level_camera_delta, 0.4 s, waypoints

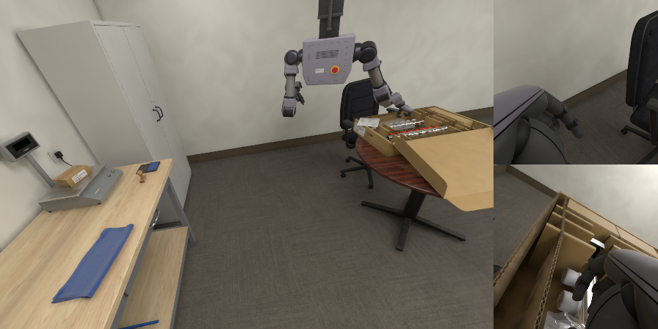R 1228 811 1668, 7 100 7, 99 -6 -15, 17, tips 15 24 108, 23 69 109, 5 44 75, -11 40 66, -27 38 59. L 432 642 1880, 48 86 -16, -22 -6 -97, 25, tips 15 -19 124, 23 -74 126, 5 -44 74, -11 -40 66, -27 -38 59. Base. Camera 900, -7 55 83, 99 13 0

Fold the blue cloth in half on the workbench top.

R514464490500500500501t500500500i500500500m500500500r500500499l500500500 L500501500
